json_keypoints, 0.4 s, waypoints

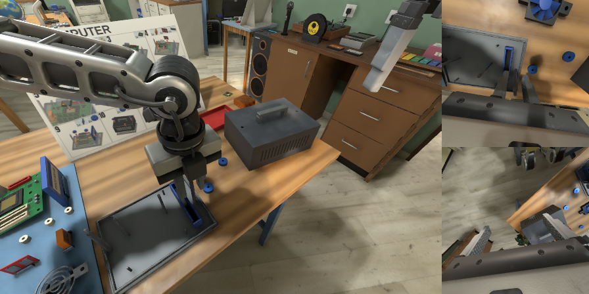R 340 -295 259, 0 0 -100, 0 100 0, 110. L 336 30 54, -1 1 -100, 44 -90 -2, 28. Base. Head -6 45. Camera 122 -8 371, 71 -7 -70, -10 -100 0
{"right": {"points": [340.0, -295.2, 379.1, 340.0, -360.2, 259.1, 340.1, -230.2, 259.1]}, "left": {"points": [337.4, 28.6, 174.2, 346.2, 8.3, 53.9, 325.3, 51.3, 54.6]}, "base": [0.0, 0.0, 0.000], "head": [-0.098, 0.778]}

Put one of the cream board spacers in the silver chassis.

{"right": {"points": [338.9, -296.0, 379.8, 338.9, -361.1, 259.8, 339.1, -231.1, 259.8]}, "left": {"points": [334.8, 29.6, 232.5, 345.2, 7.8, 112.6, 324.2, 50.8, 112.5]}, "base": [-0.3, 0.0, 0.000], "head": [-0.102, 0.778]}
